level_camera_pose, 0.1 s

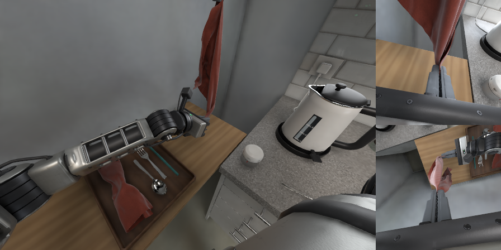R 70 12 423, -2 100 3, -73 0 -68, 2. L 63 341 370, 61 49 62, 72 0 -70, 2. Base. Head -22 45. Camera 442, 0 71 71, 100 0 0
R517503356498600503427500432002 L516585342561549562572500430002 B500500500 E500500

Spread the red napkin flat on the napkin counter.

R517502356498600503427500432000 L516585342561549562572500430004
